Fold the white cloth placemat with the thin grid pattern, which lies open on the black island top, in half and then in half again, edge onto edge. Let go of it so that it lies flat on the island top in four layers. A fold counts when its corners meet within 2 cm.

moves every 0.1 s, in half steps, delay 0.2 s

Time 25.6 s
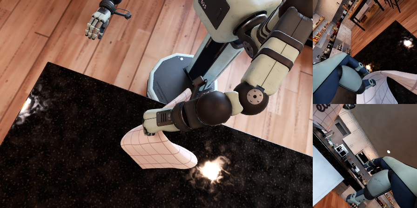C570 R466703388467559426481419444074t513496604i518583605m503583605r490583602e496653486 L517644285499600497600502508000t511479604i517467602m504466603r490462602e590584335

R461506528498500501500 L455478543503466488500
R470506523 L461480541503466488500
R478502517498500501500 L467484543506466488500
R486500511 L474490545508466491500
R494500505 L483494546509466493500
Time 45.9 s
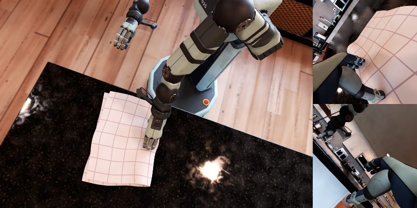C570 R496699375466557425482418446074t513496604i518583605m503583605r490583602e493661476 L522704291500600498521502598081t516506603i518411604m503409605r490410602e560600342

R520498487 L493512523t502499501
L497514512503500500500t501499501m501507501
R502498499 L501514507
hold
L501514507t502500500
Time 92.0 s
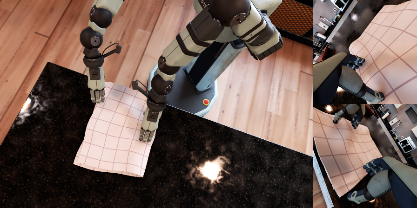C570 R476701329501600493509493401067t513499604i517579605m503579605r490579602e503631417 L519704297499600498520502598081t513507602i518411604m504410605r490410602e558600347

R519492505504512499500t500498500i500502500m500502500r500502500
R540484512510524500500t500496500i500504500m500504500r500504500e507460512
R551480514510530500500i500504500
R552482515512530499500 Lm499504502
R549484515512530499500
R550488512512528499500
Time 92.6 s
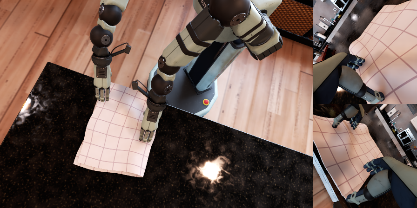C570 R483698331500600498495498400074t513496604i517582605m503582605r490583602e504624419 L519704297499600498520502598081t513507602i518411604m504410605r490410602e558600347

R552496508507516499500
R552502505
R554508504
R550516502
R534526501 Lm498505501
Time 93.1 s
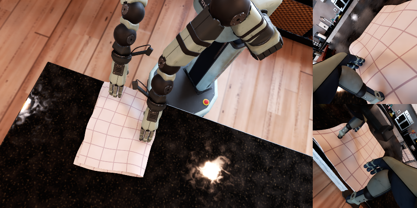C570 R496696334501600505477505403075t513495604i517583605m503583605r490583602e509616419 L519704297499600498520502598081t514507602i518411604m504410606r490410602e558600347

R516532501
R504530499
R502524499
R500514500 Lt502499500
hold
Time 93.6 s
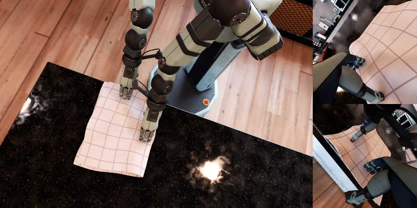C570 R503702334501600505477505403075t513495604i517583605m503583605r490583602e509617417 L519704297499600498520502598081t513507602i518411604m503411605r490410602e558600347

hold
R501506502 Lt502500500m499505501
hold
Rm500501500
hold
hold
hold
Ri501501500m500501501
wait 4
R492506499 Lt503500500
R482506496m499501500
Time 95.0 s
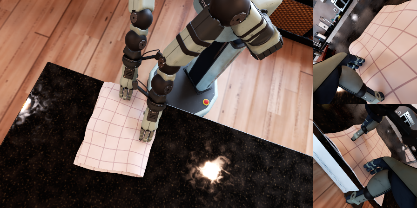C570 R503703334501600504477504403075t513495604i518583605m504583606r490583602e509618417 L519704297499600498520502598081t513507602i518411604m503410605r490410602e558600347

R475506497 Lm499505501
R473506498
R473506498503502500500i499500500
R470506498 Lt500499501
R470506498
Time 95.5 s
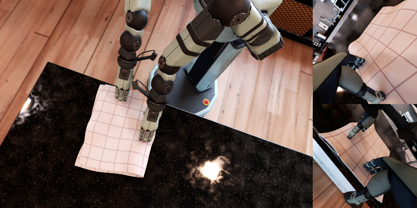C570 R498703333501600504478504403076t513495604i519583605m504584605r490583602e508619417 L519704297499600498520502598081t516508602i518411604m503410605r490410602e558600347

R470506498 Lt497498501
R470506498i499500500m497500500 Lt496498500m500504502
R472504499 Lt495498500
R469504499m496500500 Lt493498500
R469504499 Lt493498500
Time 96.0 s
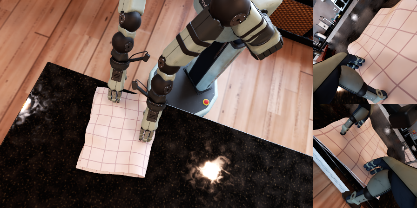C570 R493703332501600504478504403076t513495604i518584605m505584605r490583602e507621416 L519704297499600498520502598081t519508602i518411604m503410605r490410602e558600347

R480504500 Lt497502501
Ri500499499m497498500
Lt499501500m498503501
Lt499499500
Ri500500501m497498501 Lm497502501
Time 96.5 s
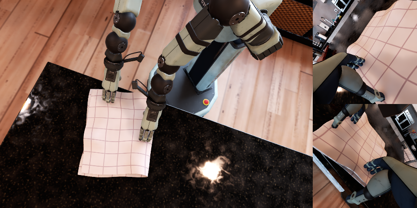C570 R488703331501600504478504403076t513495604i517583605m503584605r490583602e507623415 L519704297499600497520503598081t513508603i518411604m504412606r490410602e558600347

Ri500501501 Lt499498501m497502501
Lt499497501m497501501
Rm498498501
Ri501500500
Rm498497501
Lt499499500
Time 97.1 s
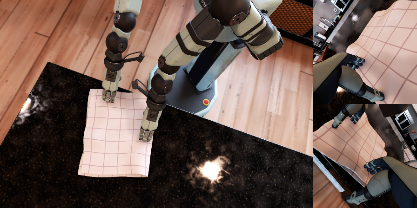C570 R488703331501600504478504403076t513495604i518583606m503584605r490583602e507623415 L519704297499600498521502598081t513506604i518411604m504411605r490410602e558600347

Rm499497500 Lt499500499m497501501
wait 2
Lt499498501
Ri499500500
hold
Rm499497501 Lt499499500m498501500
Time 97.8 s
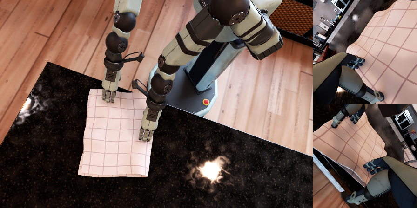C570 R488703331501600504478504403076t513495604i518583606m503584605r490583602e507623415 L519704297499600497521503598081t513507603i518411604m503411605r490410602e558600347

hold
hold
Lm498501501
hold
hold
Rm499496500
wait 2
Lt500499500
Rm498497501
hold
Ri501500500
Lm499501501
hold
Rm498496500
hold
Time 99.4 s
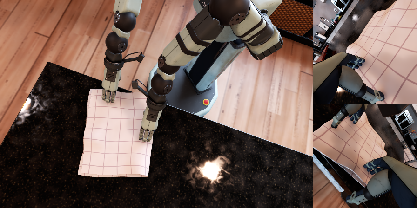C570 R488703331501600504477504403075t513495604i518583606m503583605r490583602e507623415 L519704297499600498521502598081t514507603i518411604m504410605r490410602e558600347

Ri499500500 Lm498501502
Lt499499500
hold
Rm499497501 Lm498501501
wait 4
Lm498501500
hold
hold
hold
Rm499497500
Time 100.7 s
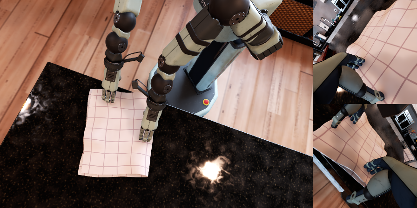C570 R488703331501600504477504403075t513495604i517583606m503583605r490583602e507623415 L519704297499600498521503598081t513507603i518411604m503410605r490410602e558600347

hold
Lt498499500
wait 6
Lm498501502
hold
hold
hold
hold
Lt499500500
hold
Ri501500500
Rm499497501 Lt500499500m498501500
hold
hold
hold
hold
Ri499500500
hold
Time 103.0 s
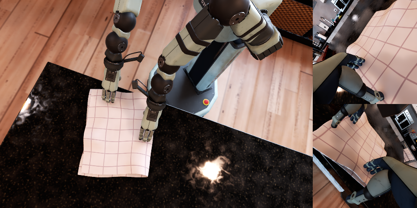C570 R488703331501600504477504403075t513495604i518583605m503583605r490583602e507623415 L519704297499600498521502598081t513506603i518411604m503410605r490410602e558600347

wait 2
L506496501m499502501
Rm499497500 L504478499
L496458495t500502501
L484446492t500504501m500499500
L459454483504508499500t500504500m501499499
Rm499499500 L436466473506516498500
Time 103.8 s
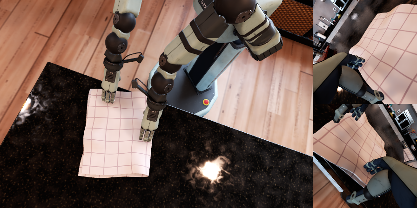C570 R488703331501600504477504403074t513495604i517583606m503581605r490583602e507622415 L519699296500600499520501598081t513507603i518411604m502412606r490410602e561597348

Ri501500499 L425476465508518497500m501499500
Ri501500500m499500501 L422482464506518498500
L422484464506518498500
Rm499501501 L423488466506518498500
L427500468506520498500
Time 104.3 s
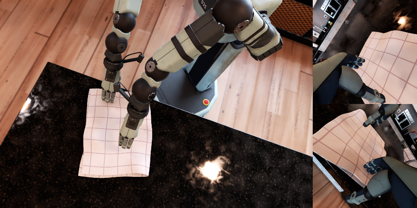C570 R488703331501600504477504403074t513495604i518583605m503581605r490583602e507622415 L501691288502600505533494594081t513510603i518411604m503410605r490410602e559600342

Rm500502500 L431514473506520498500
L440526475506520498500
L450530481506518498500
L467534487504510499500
Ri499500500m500503501 L482536493501504502500
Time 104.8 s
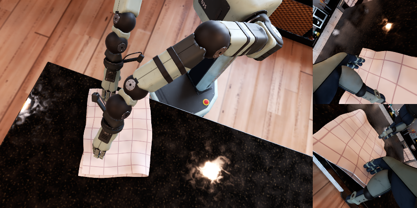C570 R488703331501600504477504403075t513495604i518583605m503582605r490583602e507622415 L483694281507599511549487586081t513510603i518411604m503410605r490410602e552615334

L494530499
L498522501
Rm499503500 L501512502500500500500
L501506502
Rm499503500
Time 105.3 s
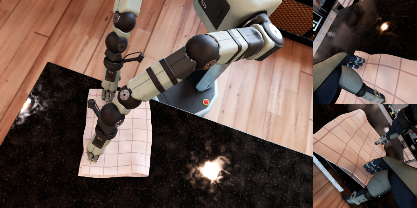C570 R488703331501600504477504403075t513495604i517583605m503582606r490583602e507622415 L479702279507599511552487585081t513510603i518411604m503411605r490410602e548624330

L501504502
hold
Rm500503500 Lm500499500
L502504499
L501504492
Rm500502500 L501504484
L501504482
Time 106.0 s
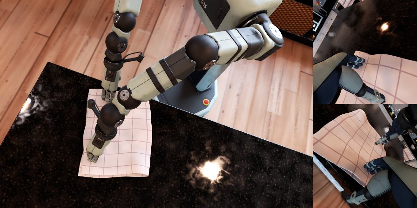C570 R488703331501600504477504403076t513495604i517583605m503584605r490583602e507622415 L479702279507599511552487585081t513510603i518411604m503412605r490410602e548625330

L501504482m500497499
L501504482m500496499
Ri501499500 L502504486m499495499
Rm500500501 Lm499493499
L504502499
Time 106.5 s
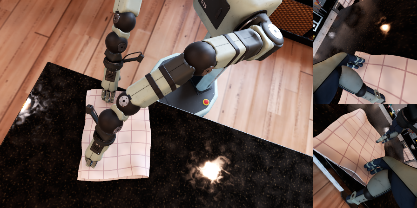C570 R487703331501600504477504403076t513495604i517584605m503585605r490583602e507622415 L478702274507599511552487584081t513510603i518411604m504414605r490410602e548629327

Rm500499501 Lm499492499
hold
Rm500498500 Lm499493500
hold
Rm500498500
Rm500497501 Lm499494499
Ri499500500
hold
Rm500496501
hold
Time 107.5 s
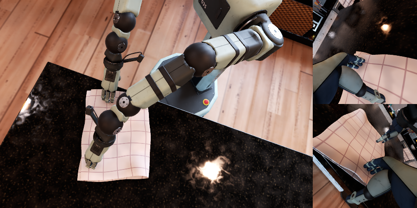C570 R487703331501600504477504403076t513495604i518583605m503585605r490583602e507622415 L478702274507599511552487584081t513510603i518411604m503410606r490410602e548629327

hold
Rm500496500
hold
Rm500495500
hold
Ri501500500
hold
Lm499495498
Rm501495501
hold
hold
Rm500494501
hold
hold
Lm499495500
hold
hold
hold
hold
hold
hold
Rm500494500
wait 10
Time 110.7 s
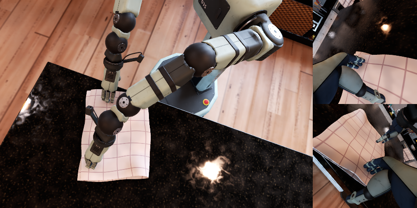C570 R487703331501600504477504403075t513495604i518583605m503583605r490583602e507622415 L478702274507599511552487584081t513510603i518411604m503410605r490410602e548629327

hold
Rm501496501
hold
hold
hold
Lm500495499
hold
Rm500496501
hold
hold
hold
hold
Rm500496500 Lm499495500
hold
hold
Lm499495499
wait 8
Lm499495498
hold
hold
hold
hold
Lm500495500
hold
Rm500497501
R501498504
R501484504e498500501
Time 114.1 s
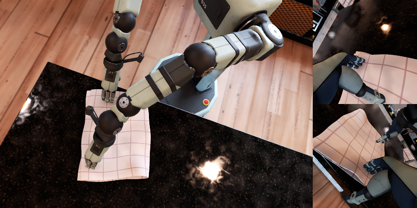C570 R487703331501600504477504403075t513495604i518583605m503583605r490583602e507622415 L478702274507599511552487584081t513510603i518411604m504410605r490410602e548629327

R491474502503498500500
R472474496502496506500m500499500
R457482493503494510500m500502499 Lm499498500
R453490491501492512500m500503499
R450494491503490513500 Lm499499500
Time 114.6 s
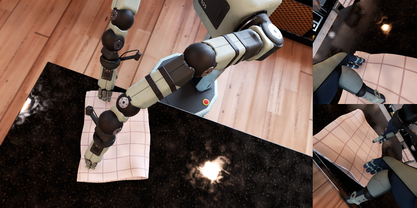C570 R484699331498600506478505402074t513495604i518583605m503580606r490583602e508621415 L478702274507599511552487584081t513510603i518411604m503408605r490410602e548629327

R450496491503490513500
R454500493501492512500 Lm500499500
R459508493
R468514495 Lm500500501
R475516494
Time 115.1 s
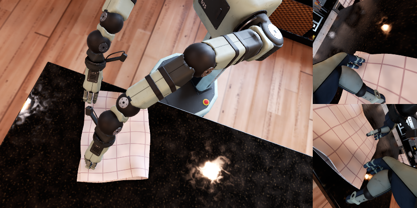C570 R470698328487599507486505401075t513495604i518583605m503583605r490583602e509626410 L478702273507599511552487584081t513511603i518411604m503409605r490410602e548629327

R485512497
hold
R501500502 Lm500500499
hold
Lm500501499
hold
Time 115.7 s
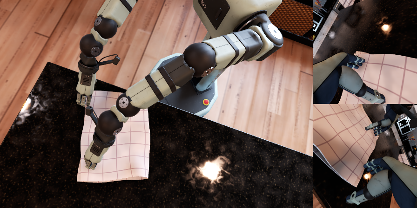C570 R465701327487599507486505401075t513495604i518583605m503583605r490583602e510633407 L478702273507599511552487584081t513511603i518411604m503409605r490410602e548629327

Lm499501501
R502498506
R502498509
R502498506 Lm500502501
R502498503
hold
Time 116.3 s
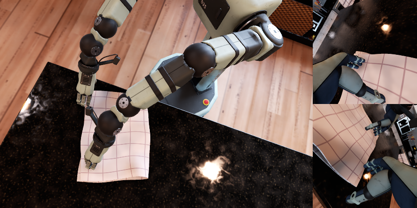C570 R465701327487599507486505401075t513495604i518583605m503583605r490583602e509632408 L478702273507599511552487584081t513511603i518411604m503409605r490410602e548629327

hold
hold
Lm499502501
hold
hold
hold
Lm500503500
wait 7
Lm499502501
hold
hold
hold
R495500514 Lm500502501
R492500522
R490504526
R493510523 Lm500501501
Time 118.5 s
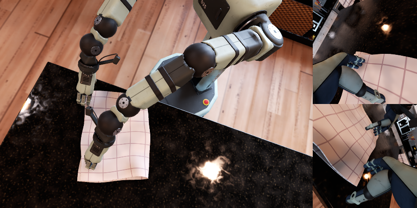C570 R465701328487599507486505401075t513495604i518583605m503583605r490583602e509632408 L478702273507599511552487584081t513510603i518411604m503411605r490410602e548629327

R497514515
R499514506
R501510502
hold
Ri500501500 Lm500502500
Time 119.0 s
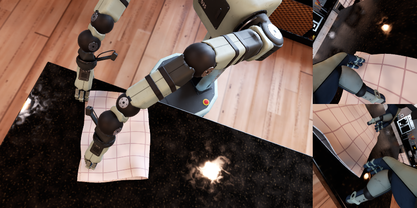C570 R463703332487599507486505401075t513495604i518583605m503583605r490583602e507631411 L478702273507599511552487585081t513510603i518411604m503410606r490410602e548629327

hold
hold
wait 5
R511504511i500501500 L507504512
R520504522 L509504521
R525504529i500499500 L512504529m499503500
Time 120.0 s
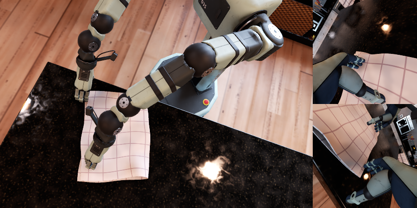C570 R463704332487599506486504401075t513495604i518583605m503583605r490583602e506632411 L478702273507599511552487585081t513510603i518411604m504410605r490410602e548629327

R526504530 L512502531
R525504529i501496501 L512502529
R525502529i501496501 L511504527m500504501
R523502530i501495501e492488522 L511502527
R524504527i501495501e492492522 L511502527m501504501
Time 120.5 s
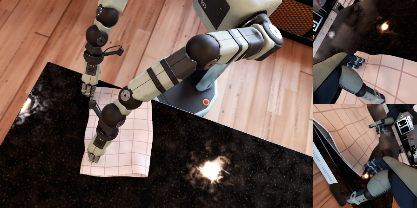C570 R469704338487599506486504401077t513495604i517586605m503583605r490583602e504625417 L480702279507599511552487585081t513510603i518411604m503410604r490410602e549624330

R516504521 L508502519
R507504512503500500500i501496501 Lm501504501
R502504503
hold
R502504503i501496501
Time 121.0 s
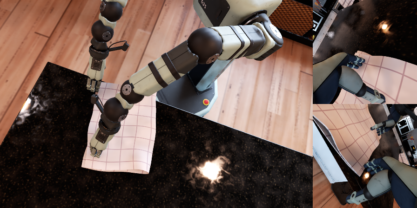C570 R472704342487599506485504401076t513495604i517584605m503583605r490583602e503622422 L481702283507599511552487585081t513510603i518411604m503411605r490410602e549620332

Lm500502501
Ri501497501
L504504505m500501501
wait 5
Lm501501501
hold
hold
hold
L502504503
hold
hold
R504504505
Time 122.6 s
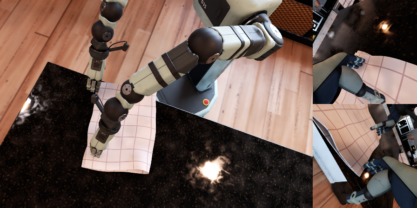C570 R472704342487599506485504401075t513495604i518583605m503583605r490583602e503622422 L481702283507599511552487585081t513510603i518411604m503411606r490410602e549620332

R506504511 L502504506m501501500
R511506517 L503504508
R513506520 L502504509
R514506522 L503504510m501501500
R514506522 L503504510
R514506522 L502504509
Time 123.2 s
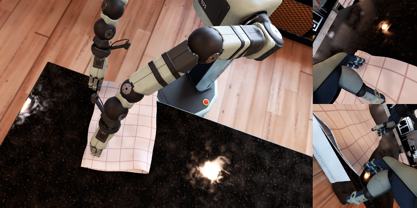C570 R474704344486599506485504401076t513495604i518584605m503583605r490583602e503620424 L481702284507599511552487585081t513510603i518411604m504411605r490410602e549620333

R513506523i501494501 L502502509m499500501
R513506523 L503502508
Ri501492501
R505504509i501492502
hold
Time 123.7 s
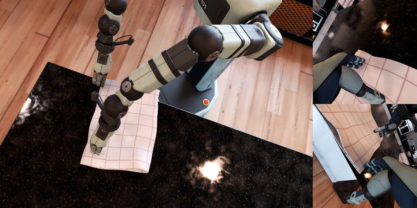C570 R477704348487599506485504401076t513495604i518585605m503583605r490583602e502618428 L481702285507599511552487585081t513510603i518411604m504410605r490410602e549619333

hold
Ri500493501 Lm499500500
hold
hold
hold
hold
Lm499500500
L504504502
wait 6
Ri500495501 Lm499500501
hold
hold
Ri500495502
hold
hold
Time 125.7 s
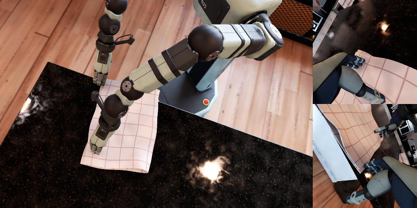C570 R477704349487599506486504401075t513495604i518583605m503583605r490583602e502617428 L481702285507599511552487584081t513510603i518411604m503410605r490410602e549619334

R501506504 Lm499501500
hold
Ri501496500
hold
hold
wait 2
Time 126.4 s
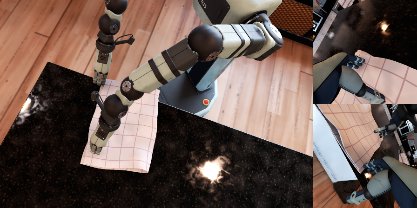C570 R477704349487599506486504401075t513495604i518583606m503583605r490583602e502617428 L481702285507599511552487584081t513510603i518411604m503410605r490410602e549619333

hold
hold
hold
hold
hold
Lm499501501
hold
hold
hold
hold
hold
Lm499500501
hold
L504504502
Ri500496500
Ri500496501
Lm499501500
hold
hold
Lm499501500
hold
hold
hold
hold
hold
hold
Lm500501500
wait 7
Lm499500501
hold
hold
hold
hold
Lm500501501
Ri501495500
hold
hold
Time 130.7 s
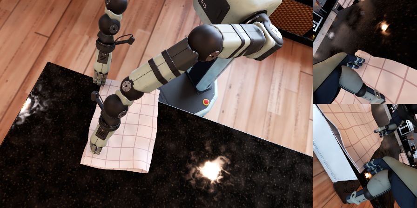C570 R477704349487599506486504401075t513495604i517583605m503583605r490583602e502617428 L481702285507599511552487584081t513510603i518411604m503410605r490410602e549619334

hold
Ri500496501 L504502502m499500500
R502496506 L504488502
R503488508i500495502 L507474502
R503480508 L520462502500494500500
R506474508i500501500 L535460503497490502500
